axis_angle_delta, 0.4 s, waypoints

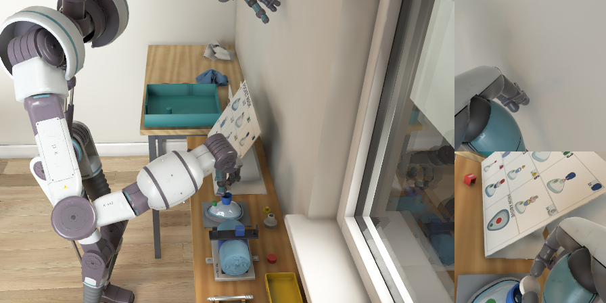R 558 -100 108, -1 0 -100, 28 96 0, 11, tips 24 36 133, 26 80 135, 9 56 79. L 624 168 636, 82 -6 -57, -11 -99 -4, 119, tips 21 13 152, 30 -130 154, 6 -130 154. Camera 773 -1442 1131, -14 83 -54, 98 19 4

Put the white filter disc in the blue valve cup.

right position: 1.2 -0.9 -0.5; rotation: 0.02 -0.17 -0.99 3.0; gripper: 0.0; thumb: 0.0 0.6 -0.2; index: 0.1 -0.5 -0.2; middle: 0.0 0.0 0.0
left position: 0.0 0.0 0.1
